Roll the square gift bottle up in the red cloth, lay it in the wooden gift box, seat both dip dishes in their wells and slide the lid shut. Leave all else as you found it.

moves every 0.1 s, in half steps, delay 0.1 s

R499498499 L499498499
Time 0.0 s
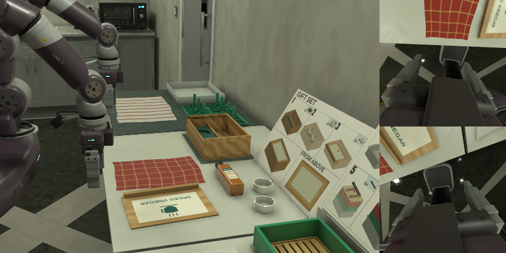C521 R440625475500600500513500401094e395520454 L435608557499600500512500401094e375517541

R499496499 L499494499
R500486500e500488500 L499486499e500488500
R499474501e501474501 L497474500e500474500
R497462500e500462500 L497462500e501462501
R499452499e496456498 L499452499e497458500
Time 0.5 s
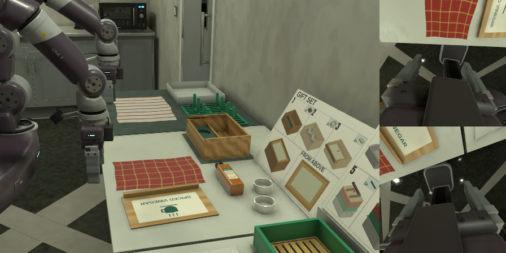C521 R440622476500600500513500401094e395517454 L434605557499600500512500401094e375514541

R499444499e493454495 L499446499e497454500
R499448499e496454498 L499446499e500452500
R497454500e500454500 L497454500e500454500
R499456499e501456501 L500458500e500458500
R499456499e500458500 L500456500e500458500
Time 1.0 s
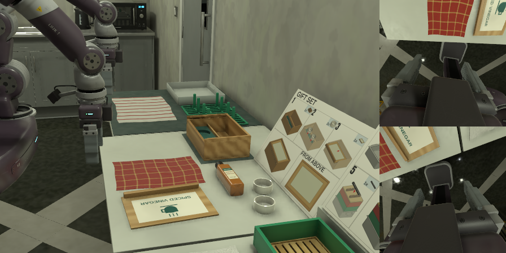C521 R440608476500600500513500401094e394506453 L434592557499600500512500401094e375502541

R499458499e500458500 L499456499e500456500
R497456500e500456500 L497456500e500456500
R497456500e501456501 L497456500e500458500
R500456500e500456500 L499454499e500456500
R500456500e500456500 L499456499e500456500
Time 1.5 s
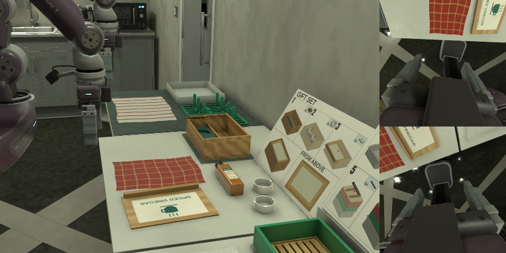C521 R440597476500600500513500401094e394494453 L435580557499600500512500401094e375491541

R499456499e500456500 L499458499e500458500
R499456499e500458500 L499456499e500458500
R499458499e501458501 L499458499e500458500
R497466500e506460503 L497464500e503462500
R497476500e508468503 L497476500e504468502
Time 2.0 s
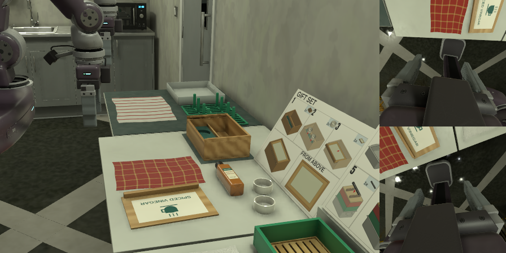C521 R441586475500600500513500401094e394483453 L435569557499600500512500401094e375480541

hold
hold
hold
hold
L499496499
B501500500
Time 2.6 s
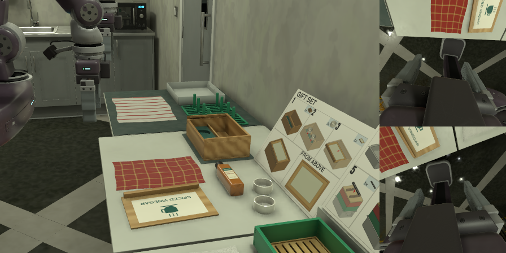C521 R440584476500600500513500401094e395479454 L435567557499600500512500401094e376476541

B508500498
B521499494
B536497489
B547496486
B553496485
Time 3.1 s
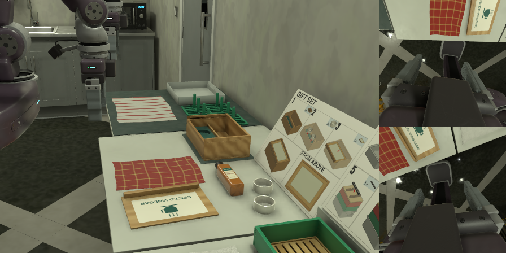C521 R446583475501600500512500401094e403479454 L442566556500600500511500401094e385476542

B553496484
B549497485
B539498489
B525498493
hold
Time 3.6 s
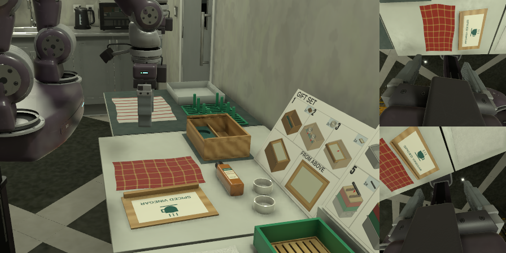C521 R474584471499600500506500400094e426478452 L474567552499600500506500400094e412475541

hold
L492496500
hold
hold
hold
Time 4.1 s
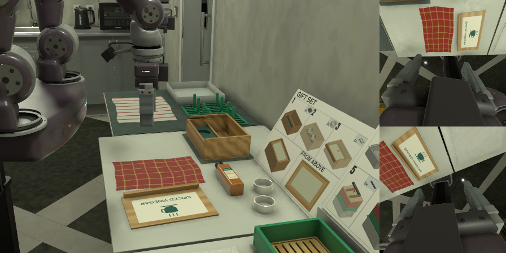C521 R474583470500600500506500400094e428479452 L474566551500600500505500400094e415475541

hold
hold
hold
R519534515500500500488 L527536494500522500500
R547572533500500500475 L560578488500542500500
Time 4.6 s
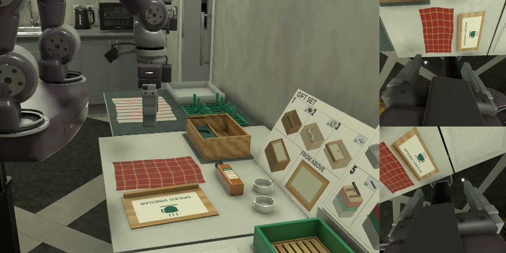C521 R475584470500600500506500400094e429479452 L476567552499600500505500400094e416475541

R563590539 L580598486500552500500
R566590540500500500488 L583598486499552499496
R561586539 L577594486500552497500
R554584540502500496487 L570592484500552497500
R552584539 L569592483499552496500
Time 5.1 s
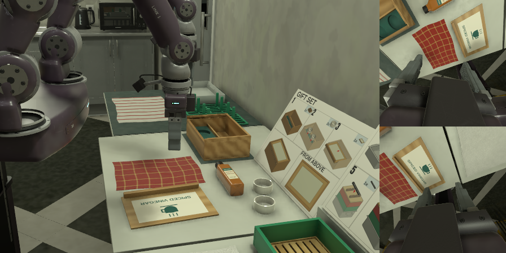C521 R490605480498600499505499400057e452492463 L494591548498600500463499407090e442486543

R554586538502502496488 L571594483499554496500
R558588539 L574596486500554497500
R555582536 L576596485500552497496
R534552523 L574596483500552497500
L573594485500554494496
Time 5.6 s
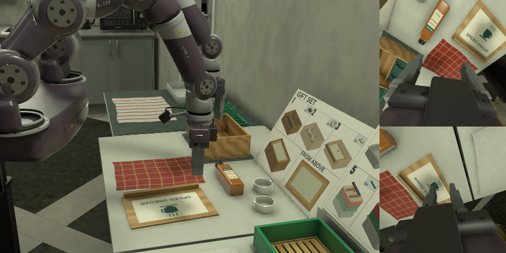C521 R505628490499600499505499400032e469514472 L513616545498600500424499435089e466507542

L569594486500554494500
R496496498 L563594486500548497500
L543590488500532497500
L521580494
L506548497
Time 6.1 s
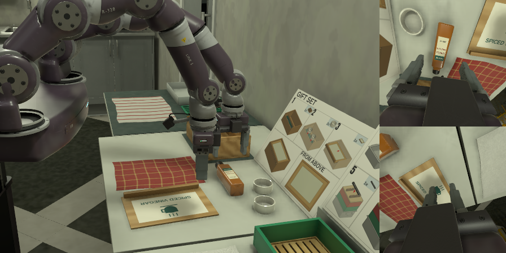C521 R506630491501600500505500400032e470516473 L529641541498600500404498472085e480534540

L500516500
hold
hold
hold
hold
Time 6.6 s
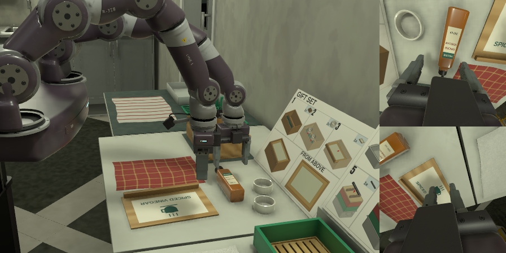C521 R506630492501600500505500400032e470516473 L530648541500600500404500473085e481540540

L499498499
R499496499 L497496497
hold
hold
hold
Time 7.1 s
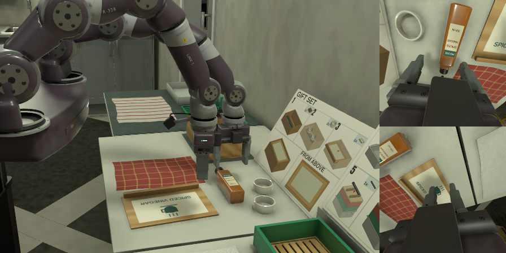C521 R506630491500600500505500400032e470516473 L530647541500600500404500473085e481539540

hold
L494500464500500500482
L490508433
L491534443
L494560473
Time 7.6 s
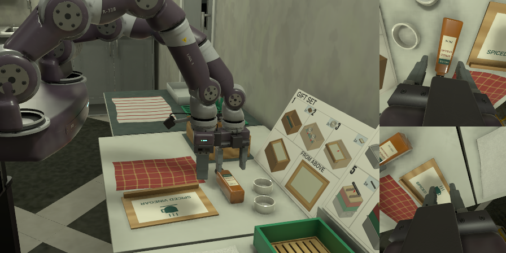C521 R506630492500600500505500400032e470516473 L530649533500600500404500473067e481540536

L496562493
L499548501
L499526501
hold
hold
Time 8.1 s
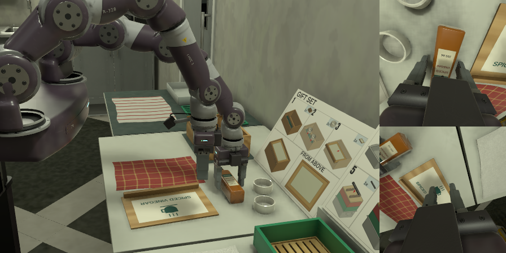C521 R506630492500600500505500400032e470516473 L529661531500600500404500473067e482551534

L499496499501502499460
L499498499501502499460
L497498500500500500460
L497498500500500500490
L497498500500500500490
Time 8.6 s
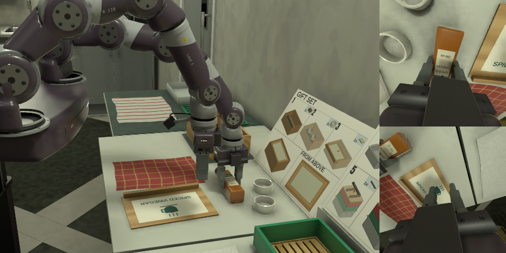C521 R506630491500600500505500400032e470516473 L529661531500600500404500474044e482551534

L497498500500500500490
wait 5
L497456500
L489416502
L467404511500504500500
L438422522500510500500
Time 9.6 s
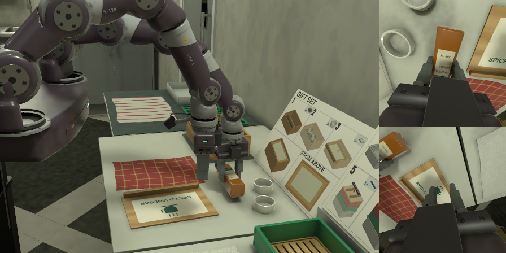C521 R507630492500600500505500400032e470516473 L529653531500600500404500474044e481543534

L417440531500514500500
L407454534501516501500
L404464537500516503500
L404464537500516503500
L404464534501514501500
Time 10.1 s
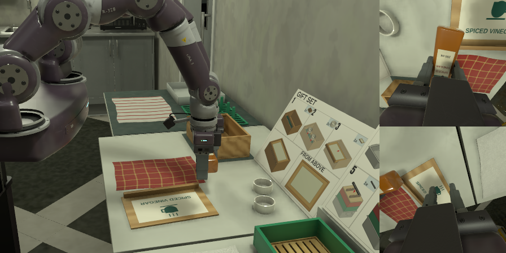C521 R506630491500600500505500400032e470516473 L509639539501600500401501486044e472520539

L410466532501514501500
L440478520501510501500
hold
hold
hold
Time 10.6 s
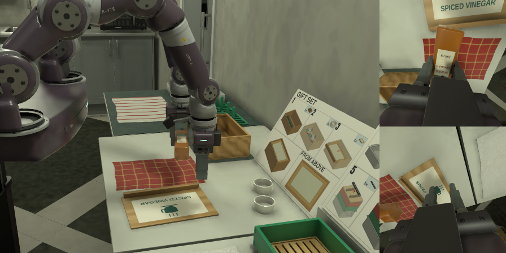C521 R506630492500600500505500400032e470516473 L491633545501600500400501495044e464510543

L499494499
B500500501
R496498498 B497499511
B493498528
B489497544
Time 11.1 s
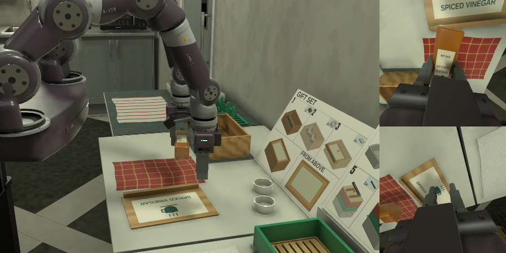C521 R506630493500600500506500400032e469516474 L491633546500600500400500494044e463510544

B487496554
B486496555
B488497546
B492498530
hold
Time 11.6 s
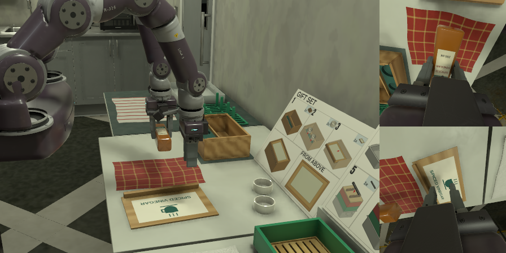C521 R497630510501600500523500403032e465516485 L473633561501600500403501477044e447510553

hold
hold
hold
hold
hold
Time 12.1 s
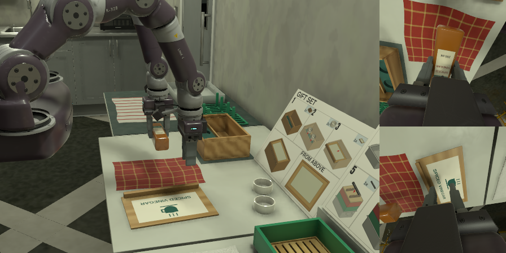C521 R497630512500600500525500403032e465516487 L471633562500600500403500475044e445510554

hold
hold
hold
hold
L494532484
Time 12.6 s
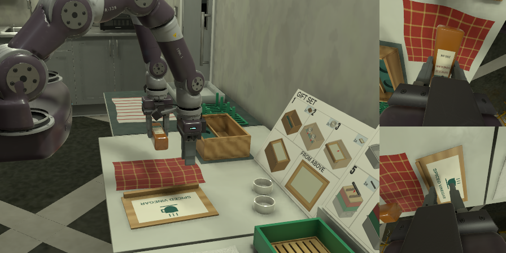C521 R497630512500600500525500403032e465516487 L471633562500600500403500475044e445510554

L491570473
L490584471
L492578477
L495572486
L497560494
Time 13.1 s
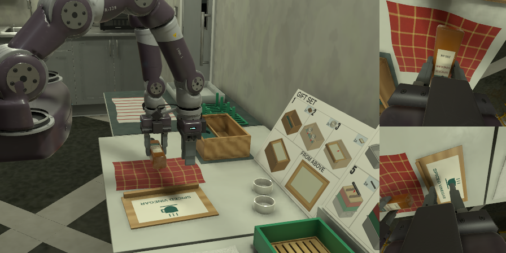C521 R497630512500600500525500403032e465516487 L470649557500600500403500475044e452523553

L497544497
L497530497500498500521
L499514499
hold
hold
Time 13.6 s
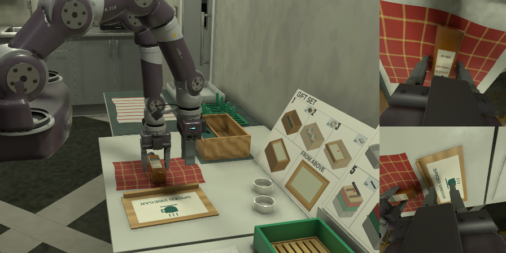C521 R497630512500600500525500403032e465516487 L469661556500600500403500474065e456534553

hold
hold
L503452503
L508412509499494499495
L515426516499472496500
R500500503 L523466525499450496491
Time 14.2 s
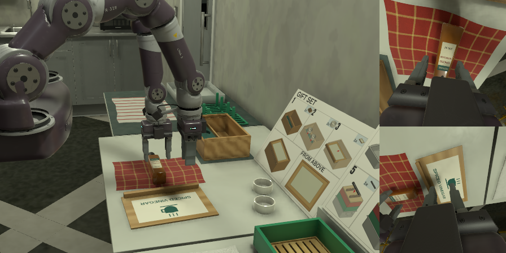C521 R497630512500600500525500403032e465516487 L471650558502600500405501470060e453526553

R510514529503500497500 L531492537500438494500
R522528556506500495500 L538500541500434492495
R525536569506500492500 L539504543499434490500
R525534572507498490500 L539504543499436490494
R524534570509498492500 L536502543499436490500
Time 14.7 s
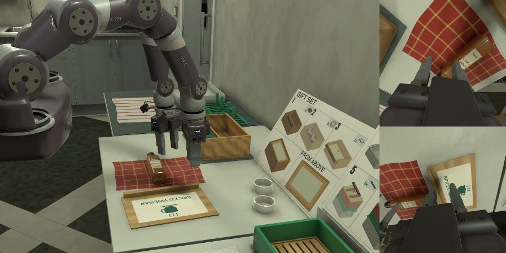C521 R501637524504600503525502403032e466523491 L480649568508600502437506423043e452524558

R525534569510500491500 L537500540498436489495
R524534568506500489500 L538500538495438488500
R525534569505500487500 L539502540492438488495
R524536568503500486500 L539504540491436487500
R520536563501500486500 L538506538491438487500
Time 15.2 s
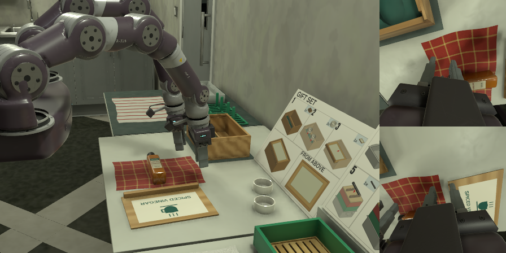C521 R508646542512599508526504404032e466539500 L491650579515599504491505401033e453529564

R509536554498500486500 L544518530493450490500
R500534541498500489500 L546530523496462493500
R496520522 L531522510497480494500
R498506507500500497500 L511508500
hold
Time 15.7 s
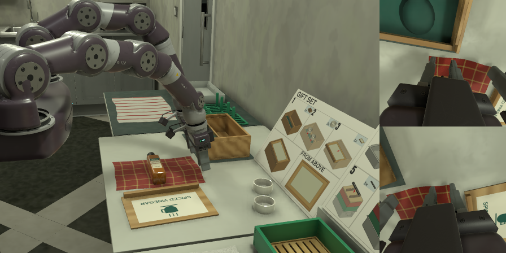C521 R509654553520598506526500403032e462556506 L501656586520598505526499403033e455538568

hold
L497496497
hold
R497498497
hold
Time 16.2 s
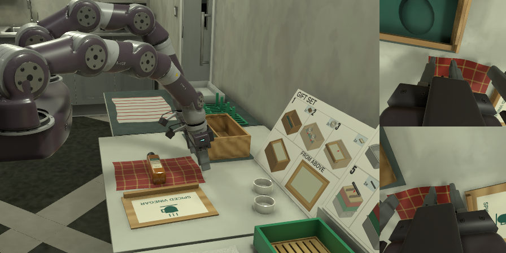C521 R509654553520598506526500403032e462557506 L501655586521598505525499403033e455538568

hold
hold
R487524501 L495524494
R480548505 L492550494
R484552504 L493552495
R493538501 L497536497
